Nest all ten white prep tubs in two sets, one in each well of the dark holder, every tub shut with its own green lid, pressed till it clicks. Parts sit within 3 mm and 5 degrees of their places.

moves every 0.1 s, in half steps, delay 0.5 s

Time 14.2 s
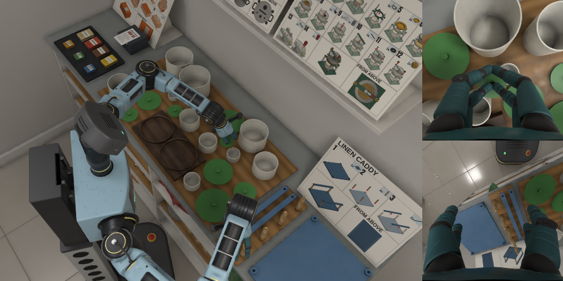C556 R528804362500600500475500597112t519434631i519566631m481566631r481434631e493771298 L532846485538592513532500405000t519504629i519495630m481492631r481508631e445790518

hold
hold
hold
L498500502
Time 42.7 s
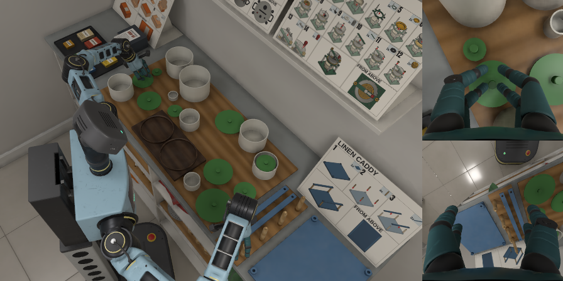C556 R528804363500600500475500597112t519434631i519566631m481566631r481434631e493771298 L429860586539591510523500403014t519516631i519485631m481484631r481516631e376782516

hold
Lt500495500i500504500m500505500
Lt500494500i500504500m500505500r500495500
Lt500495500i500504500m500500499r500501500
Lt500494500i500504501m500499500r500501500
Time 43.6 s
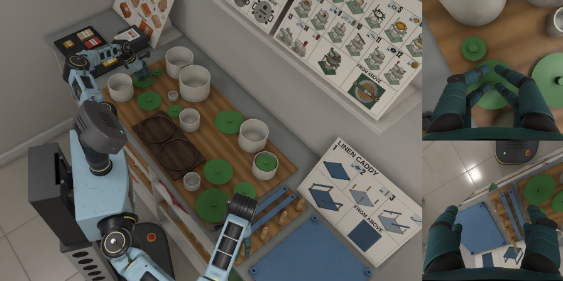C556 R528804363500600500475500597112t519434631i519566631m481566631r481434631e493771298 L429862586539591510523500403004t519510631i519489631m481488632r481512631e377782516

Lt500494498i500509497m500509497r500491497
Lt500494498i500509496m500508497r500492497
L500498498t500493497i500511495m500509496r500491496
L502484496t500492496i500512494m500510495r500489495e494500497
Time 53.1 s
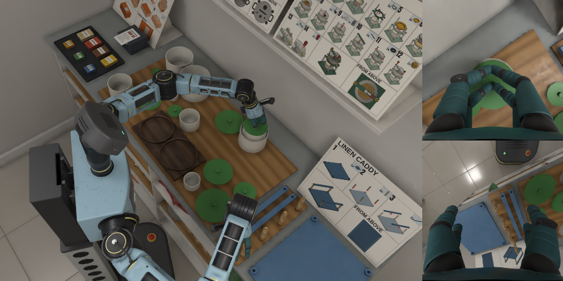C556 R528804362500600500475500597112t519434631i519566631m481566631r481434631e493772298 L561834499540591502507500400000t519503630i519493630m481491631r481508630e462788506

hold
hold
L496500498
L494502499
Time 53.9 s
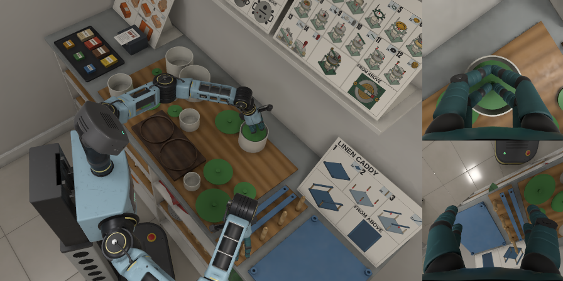C556 R528804362500600500475500597112t519434631i519566631m481566631r481434631e493772298 L560844499541591502507500400000t519503630i519493630m481491631r481508630e461792505

Lt500511501i500493500m500495500r500506500
Lt500511502i500491501m500493501r500508501
Lm500491501r500510501
Lm500491501
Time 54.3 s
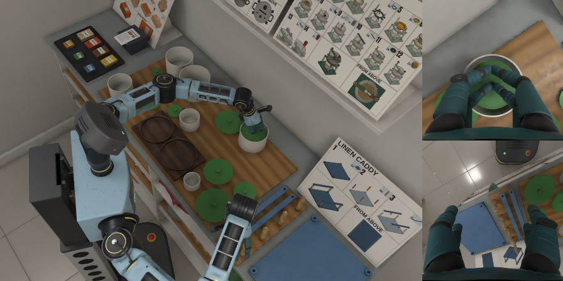C556 R528804362500600500475500597112t519434631i519566631m481566631r481434631e493772298 L560845499541591502507500400000t519503630i519494630m481491631r481508630e461793506

Lm500495501r500502501
Lm500499500
Lm500502500
Li500499500r500499500
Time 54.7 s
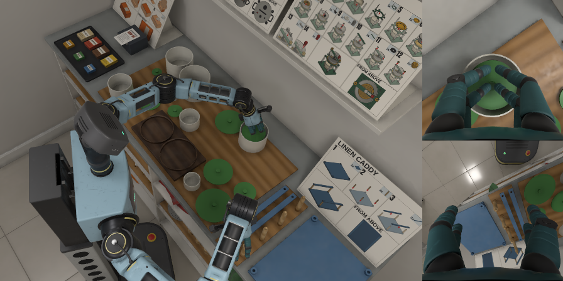C556 R528804362500600500475500597112t519434631i519566631m481566631r481434631e493772298 L560845498540591502506500400008t519513631i519488630m481488630r481512630e461793506

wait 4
L496498500
hold
hold
hold
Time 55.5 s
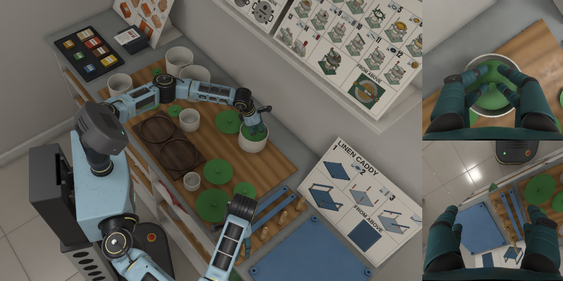C556 R528804362500600500475500597112t519434631i519566631m481566631r481434631e493772298 L560845498540591502506500400014t519515631i519484631m481484631r481516631e461793506

L491484495
L484470486
L464464464
L441470440
L421484418
L410498407
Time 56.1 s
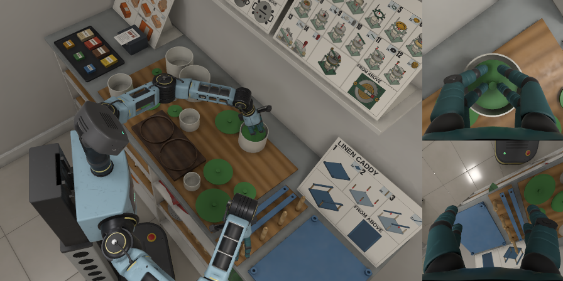C556 R528804362500600500475500597112t519434631i519566631m481566631r481434631e493772298 L560845499540591502506500400014t519515631i519484631m481484631r481516631e461793506

L408518405
L410534405
L412546407
L412552407
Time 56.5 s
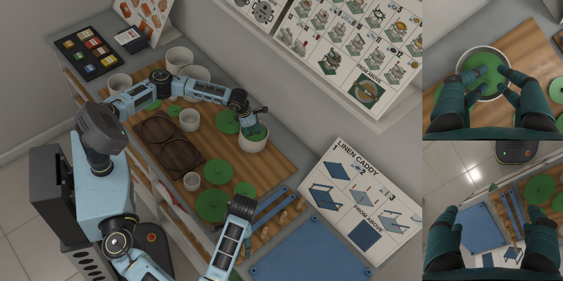C556 R528804362500600500475500597112t519434631i519566631m481566631r481434631e493772298 L553840492541591503506500400014t519515631i519484631m481484631r481516631e457791510

L417556414
L426556423
L446552443
L466542463
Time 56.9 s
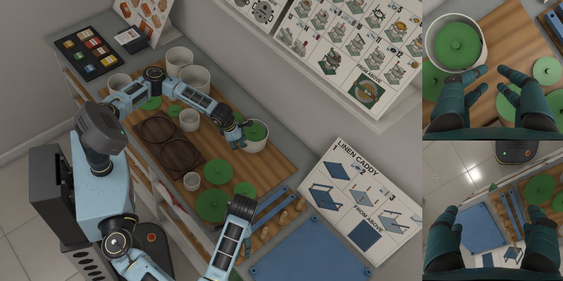C556 R528804362500600500475500597112t519434631i519566631m481566631r481434631e493772298 L538843475541591503506500400015t519515631i519484631m481484631r481516631e451793514

L482526482
hold
hold
hold
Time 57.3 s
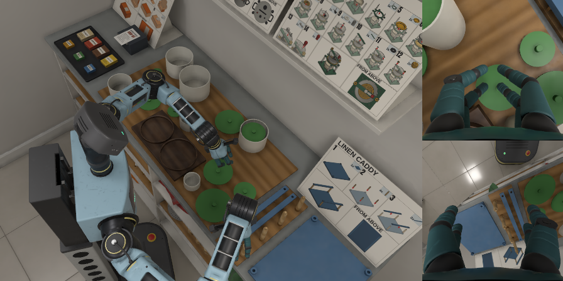C556 R528804362500600500475500597112t519434631i519566631m481566631r481434631e493772298 L524852461541591503506500400015t519515631i519484631m481484631r481516631e449797515

hold
L498506502
L500516502
L498522502
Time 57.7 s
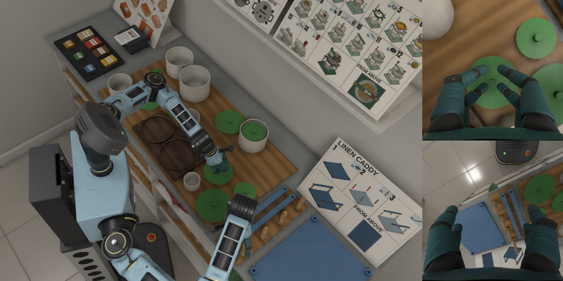C556 R528804362500600500475500597112t519434631i519566631m481566631r481434631e493772298 L521857457541591502506500400015t519515631i519484631m481484631r481516631e449800514

L498522500
L498516500
L498510500
hold
L498502500
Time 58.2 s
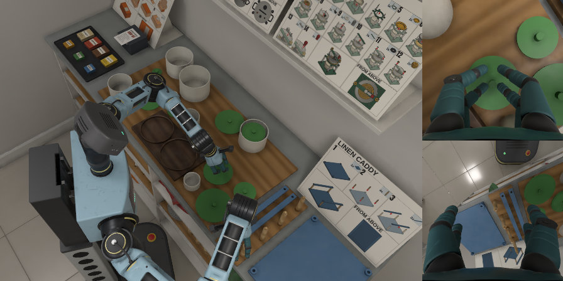C556 R528804362500600500475500597112t519434631i519566631m481566631r481434631e493772298 L521859458540591502506500400015t519515631i519484631m481484631r481516631e449800514

hold
Lt500494500i500504500m500505500r500494500
hold
Lt500494500i500504500m500505500r500494500
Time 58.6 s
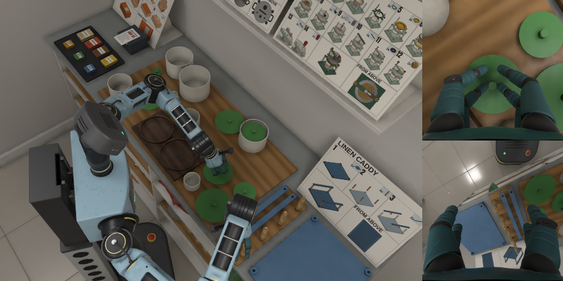C556 R528804362500600500475500597112t519434631i519566631m481566631r481434631e493772298 L521861458540591502506500400015t519515631i519484631m481484631r481516631e448802513

Lt500494499i500504500m500502500r500499499
Lt500494499i500504500m500500499
Lt500496500i500504500
Li500504500
Li500505500m500500501
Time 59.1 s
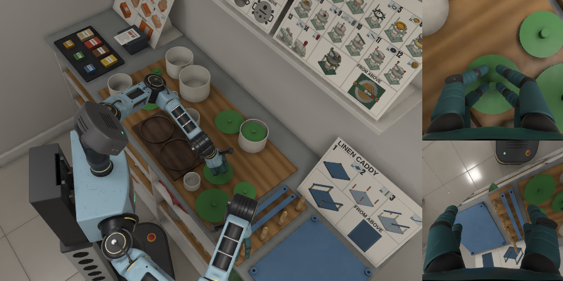C556 R528804362500600500475500597112t519434631i519566631m481566631r481434631e493772298 L521862458540591502506500400008t519511632i519487631m481487631r481513632e448802513

Lt500497499i500504498m500503499r500496499
Lt500494497i500508496m500508497r500492497
Lt500493497i500509496m500509497r500491497
Li500509496
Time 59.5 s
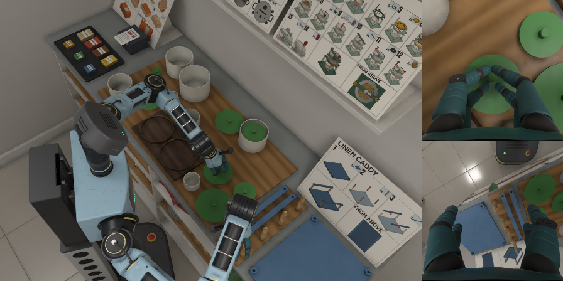C556 R528804362500600500475500597112t519434631i519566631m481566631r481434631e493772298 L521862458540591502506500400000t519505631i519491631m481487631r481512631e448802513

L498492500t500493497i500510496m500507498r500493498
L500476502t500492497i500511495m500508497r500492497
L509452509t500492496i500513494m500509496r500490496
L521428524t500491495i500514493m500510495r500489495
L536416540t500490495i500515492m500512494r500488494
L550412557t500490495i500517492m500513494r500487494
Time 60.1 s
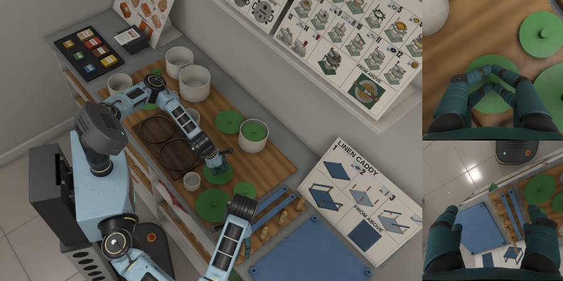C556 R528804362500600500475500597112t519434631i519566631m481566631r481434631e493772298 L521862458540591502506500400000t519504631i519492631m481491630r481508630e448802513

L561416568t500489494i500518491m500514493r500486493
L566422574t500488494i500519490m500515492r500484492
L573436579t500487493i500520489m500517491r500483491
L577454584i500521488m500518490r500482490
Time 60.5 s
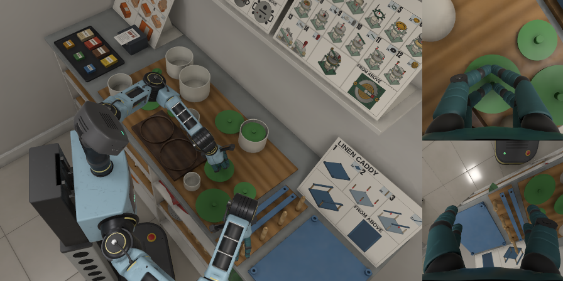C556 R528804362500600500475500597112t519434631i519566631m481566631r481434631e493772298 L523855459541591502506500400000t519503631i519492631m481491630r481508630e449799514

L580472588t500486492i500522487m500519489r500481489
L582486590t500485492i500523487m500520489r500480489
L580498588t500485491i500524486m500521488r500479488
L575508585t500484491i500525485m500522487r500477487
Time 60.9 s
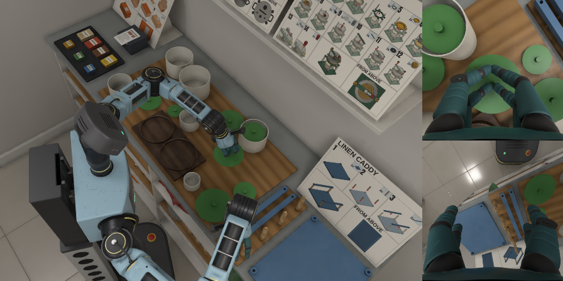C556 R528804362500600500475500597112t519434631i519566631m481566631r481434631e493772298 L533840470540592502506500400000t519503631i519492631m481491630r481508630e450793515

L559516568t500483490i500526484m500523486r500476486
L539522546i500527483m500524485r500475485
L521520524t500482489i500528482m500525484r500474484
L507514509t500481488i500529481m500526483r500473483
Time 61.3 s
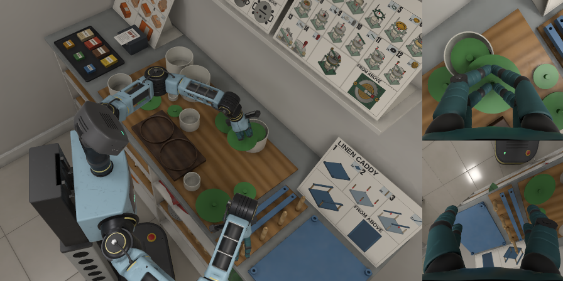C556 R528804362500600500475500597112t519434631i519566631m481566631r481434631e493772298 L547834485540592501505499400000t519503630i519493631m481491630r481508630e454790512

L500506502502498498500i500530480m500527483r500472482
Lt500480487i500531479m500528481r500471481
Lt500479487i500532478m500529481r500470480
Lt500479486i500533477m500530479r500470479
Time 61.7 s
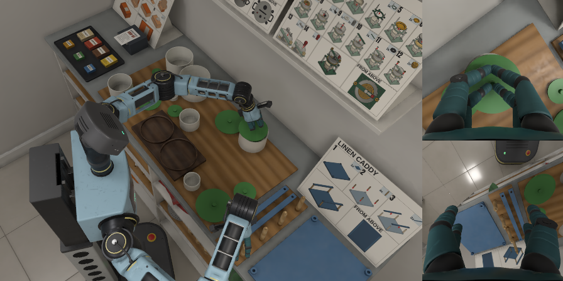C556 R528804362500600500475500597112t519434631i519566631m481566631r481434631e493772298 L559837498540592501505499400000t519503630i519493631m481491630r481508630e461790507

L498500498t500478486i500534476m500531479r500469478
L498504498t500478485i500535475m500532478r500468477
L498508498t500477485i500535474m500533477r500467476
L498512498t500476484i500536473m500534476r500466475
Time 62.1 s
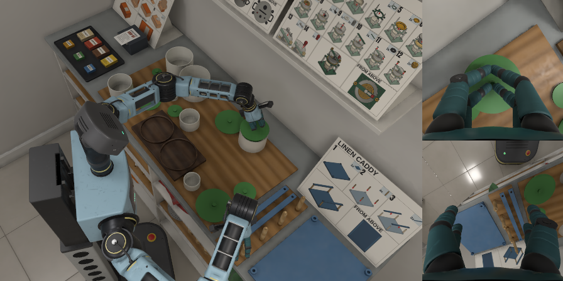C556 R528804362500600500475500597112t519434631i519566631m481566631r481434631e493772298 L560838499540591502506500400000t519502630i519493631m481491630r481508630e461791506

L498516498t500476483i500537471m500534474r500465473
L498518500
L498518500
L498520500
L500524500
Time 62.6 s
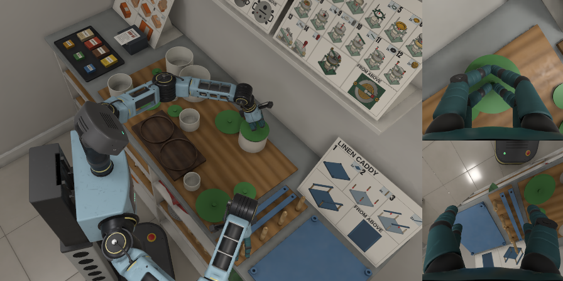C556 R528804362500600500475500597112t519434631i519566631m481566631r481434631e493772298 L560839499541591502506500400000t519502630i519493631m481491630r481508630e461791506

Lm500535474
hold
Lr500466474
hold
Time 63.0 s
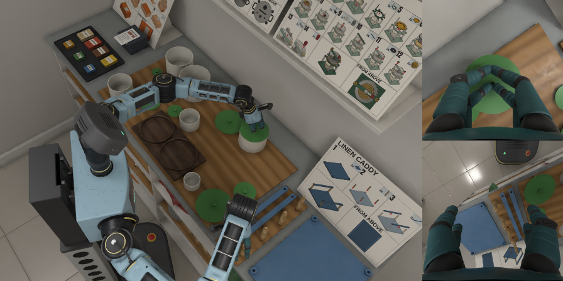C556 R528804362500600500475500597112t519434631i519566631m481566631r481434631e493771298 L560841499541591503506500400000t519502630i519493631m481491630r481508630e461792506

hold
L500510502
L500500502
L500496500
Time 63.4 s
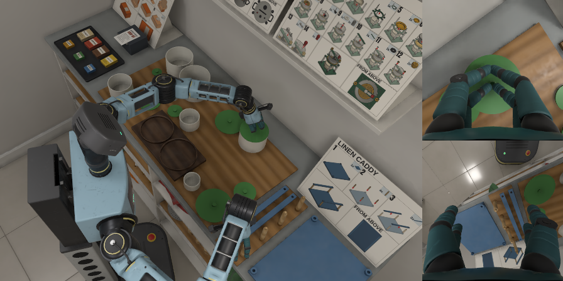C556 R527804362500600500475500597112t519434631i519566631m481566631r481434631e493772298 L560841498541591503506500400000t519502630i519493631m481491630r481508630e462792505

L500492500
L498484500
L494472503
L487454507m500535474
L478442516
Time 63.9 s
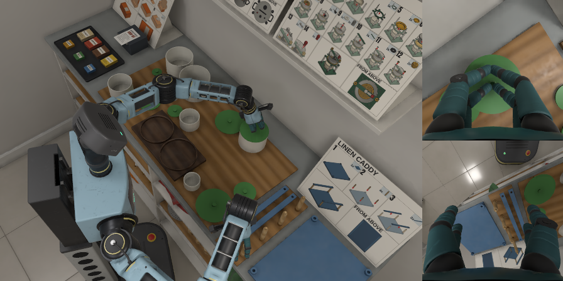C556 R528804362500600500475500597112t519434631i519566631m481566631r481434631e493772298 L560841498540592503506500400000t519502630i519493631m481491630r481508630e462792505

L462438536
L444444556
L428448576
L419450587
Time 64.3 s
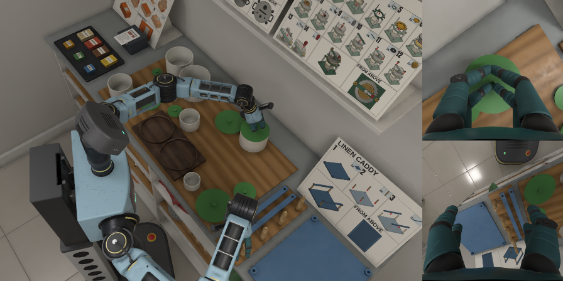C556 R528804362500600500475500597112t519434631i519566631m481566631r481434631e493772298 L561840499540591502506500400000t519502630i519493631m481491630r481508630e462791506

L413450592
L411450592
L411450590
L411450590
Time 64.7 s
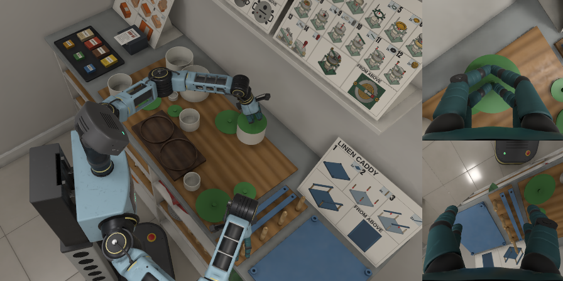C556 R528804362500600500475500597112t519434631i519566631m481566631r481434631e493772298 L555830504541591503506500400000t519502630i519493631m481491630r481508630e456788511

L413452592
L411454592
L411458592
L409466592
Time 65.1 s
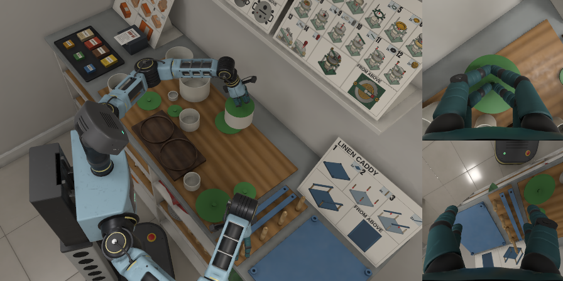C556 R528804363500600500475500597112t519434631i519566631m481566631r481434631e493772298 L541822520541591503506500400000t519502630i519493631m481491630r481508630e443785520

L407478594
L408492596
L409500594
L413504590
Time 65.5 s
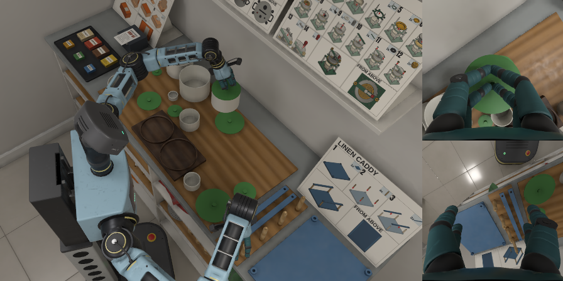C556 R528804363500600500475500597112t519434631i519566631m481566631r481434631e493772298 L526814536541591503506500400000t519502630i519493631m481491630r481508630e430783525

L422506579
L434506565
L452504545
L467500530
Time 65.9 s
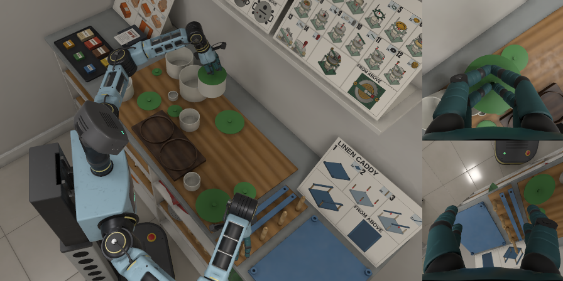C556 R528804363500600500475500597112t519434631i519566631m481566631r481434631e493772298 L511810552541591502506500400000t519502630i519493631m481491630r481508630e418781527

hold
hold
hold
L498496496
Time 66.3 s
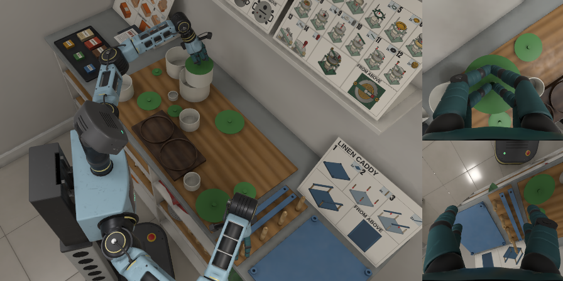C556 R528804363500600500475500597112t519434631i519566631m481566631r481434631e493772298 L497812567541591502506499400000t519502630i519493631m481491630r481508630e411781527

hold
L498498496
L496508496
L496522496
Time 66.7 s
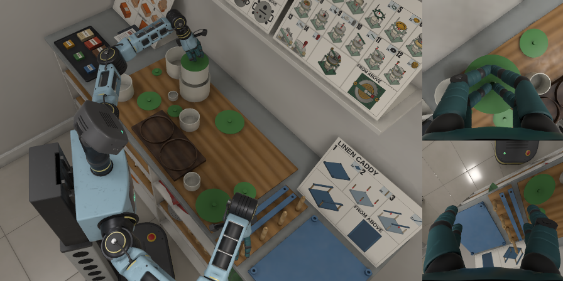C556 R528804363500600500475500597112t519434631i519566631m481566631r481434631e493772298 L493813572541591502506500400000t519502630i519493631m481491630r481508630e410780527

L496544496
L498564496
L498578496
L498582496
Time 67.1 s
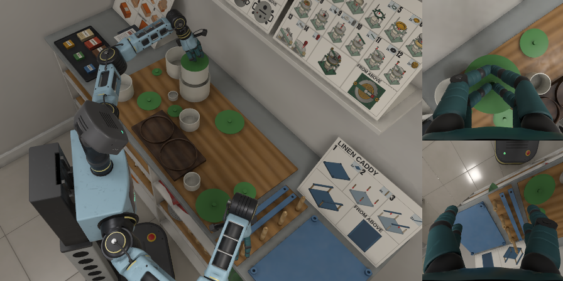C556 R528804363500600500475500597112t519434631i519566631m481566631r481434631e493772298 L493813571541591502506500400000t519502630i519493631m481491630r481508630e410780527

L496576498
L498566496
L498548496
L498530496
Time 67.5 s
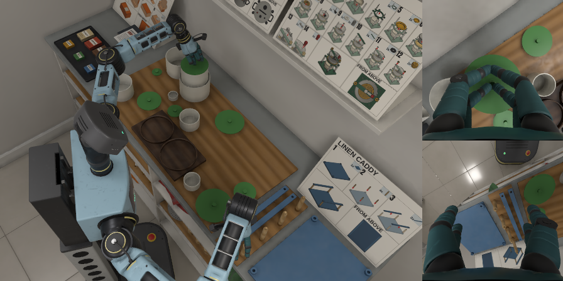C556 R528804363500600500475500597112t519434631i519566631m481566631r481434631e493772298 L493820571541591502506500400000t519502630i519493631m481491630r481508630e408781527

L496514498
hold
L498498496
hold
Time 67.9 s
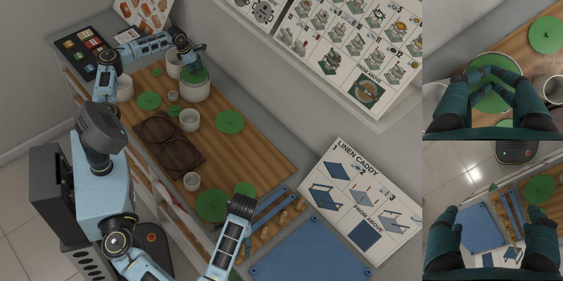C556 R528804363500600500475500597112t519434631i519566631m481566631r481434631e493772298 L493835572541591502506500400000t519502630i519493631m481491630r481508630e407783526

hold
hold
L500496496
L500500498
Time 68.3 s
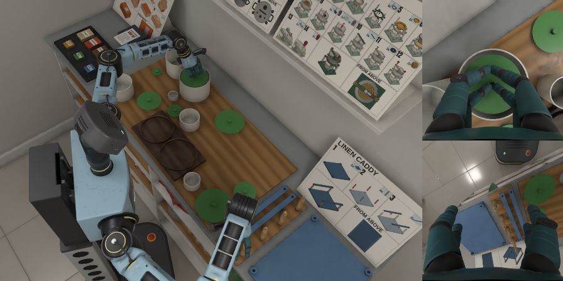C556 R528804363500600500475500597112t519434631i519566631m481566631r481434631e493772298 L493839572541591502506500400000t519502630i519493631m481491630r481508630e407783526

L500504498
L500506498i500537472m500534475
Lt500484490i500528481m500527483r500474483
Lt500500497i500509494m500509495r500492495
Lt500512501i500494500m500495501r500506501
L498500496t500512501i500491501m500493501r500508501
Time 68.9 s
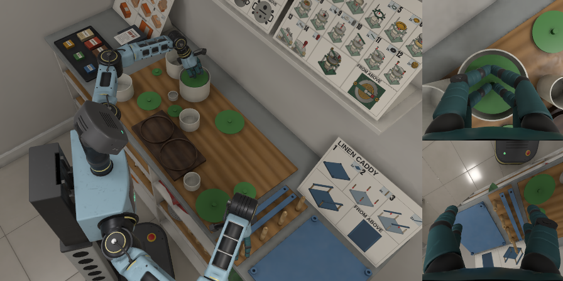C556 R528804363500600500475500597112t519434631i519566631m481566631r481434631e493772298 L493840571541591502506500400000t519502630i519493631m481491630r481508630e408784526

L498500496m500492502r500509502
Lm500492502
Lm500494501r500502500
Li500499500m500498500
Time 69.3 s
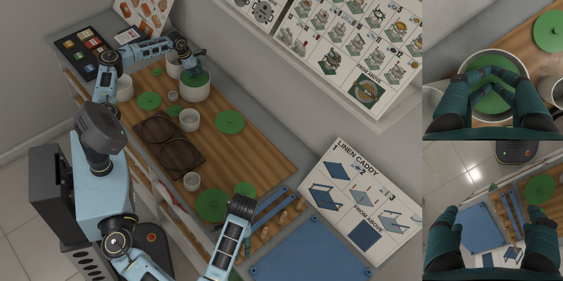C556 R528804363500600500475500597112t519434631i519566631m481566631r481434631e493772298 L493840571541591503506500400000t519503630i519493630m481491630r481508630e408784527

Lm500501500
hold
Lm500502500
hold
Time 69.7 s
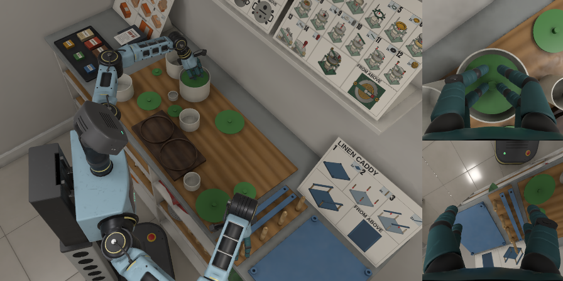C556 R528804363500600500475500597112t519434631i519566631m481566631r481434631e493772298 L493841571541591502506500400014t519515631i519485631m481484631r481516631e408784527

hold
hold
hold
L500496496
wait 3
L499486492
L500472482
L505466453
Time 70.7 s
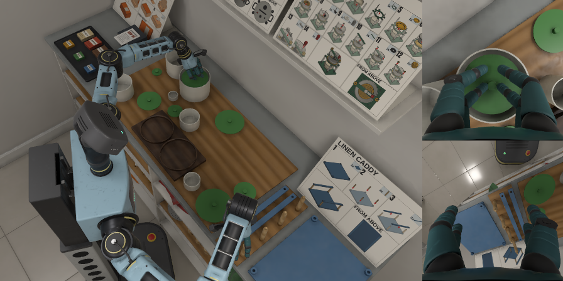C556 R528804363500600500475500597112t519434631i519566631m481566631r481434631e493772298 L493841571541591502506500400015t519515631i519484631m481484631r481516631e408784527

L510470423
L515480396
L516488382
L517498374
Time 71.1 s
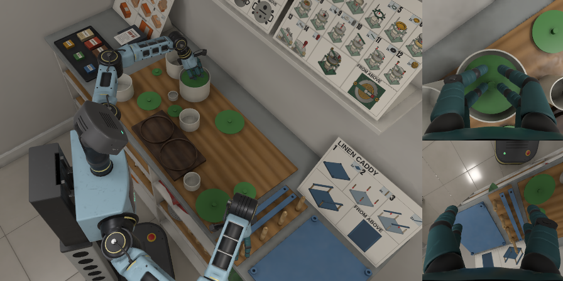C556 R528804363500600500475500597112t519434631i519566631m481566631r481434631e493772298 L494839571541591502506500400015t519515631i519484631m481484631r481516631e408784526

L518502369
L518506369
L518510369
L517512372
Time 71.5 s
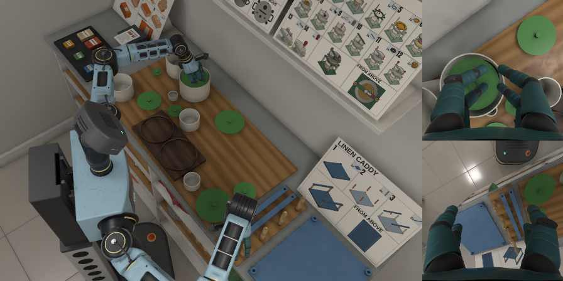C556 R528804363500600500475500597112t519434631i519566631m481566631r481434631e493772298 L496835558541591503507501400015t519515631i519484631m481484631r481516631e403781526

L517512372
L517512372
L517514372
L517514374e557520504
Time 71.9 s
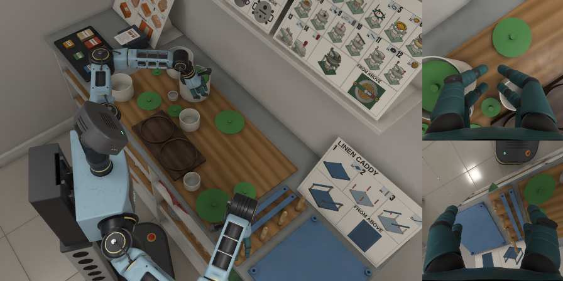C556 R528804363500600500475500597112t519434631i519566631m481566631r481434631e493772298 L499836536541591504507501400015t519515631i519484631m481484631r481516631e400780526

L517514374e563520503
L517514374
L517516374500502500500
L517518374
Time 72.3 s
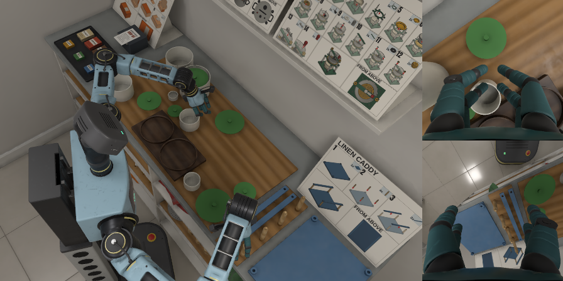C556 R528804362500600500475500597112t519434631i519566631m481566631r481434631e493772298 L502838513541591503507501400015t519515631i519484631m481484631r481516631e404782526

L517518374
L517518374
L517518376
L517520376e605534451
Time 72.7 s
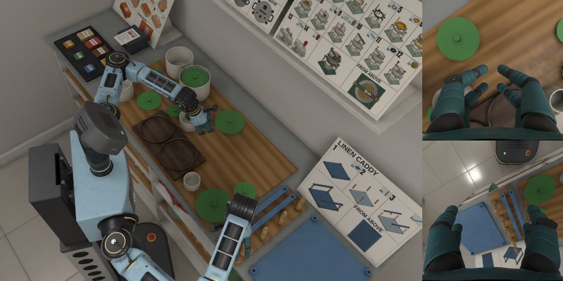C556 R528804362500600500475500597112t519434631i519566631m481566631r481434631e493771298 L506841491541591503507500400015t519515631i519484631m481484631r481516631e414786527

L517520376
L517520376
L515520376
L515522376
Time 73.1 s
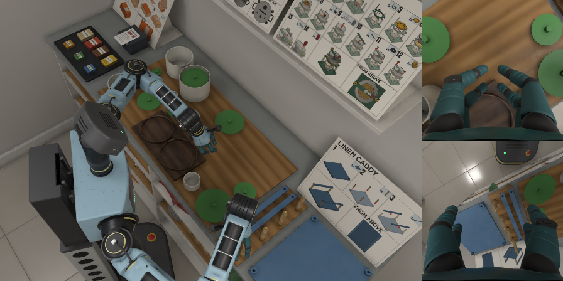C556 R528804362500600500475500597112t519434631i519566631m481566631r481434631e493771298 L509844469540591503506501400015t519515631i519484631m481484631r481516631e431793523

L515522376
L514526384
L513528396
L508530425
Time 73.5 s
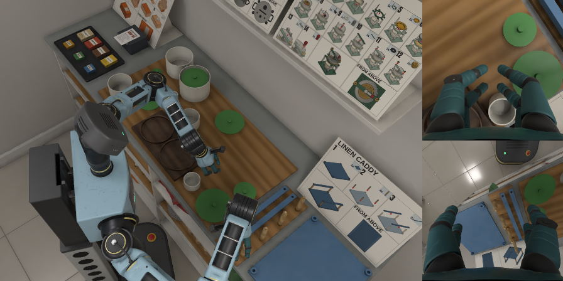C556 R528804362500600500475500597112t519434631i519566631m481566631r481434631e493772298 L513848448540592503506501400015t519515631i519484631m481484631r481516631e450799513

L505526453
L500518480
hold
hold
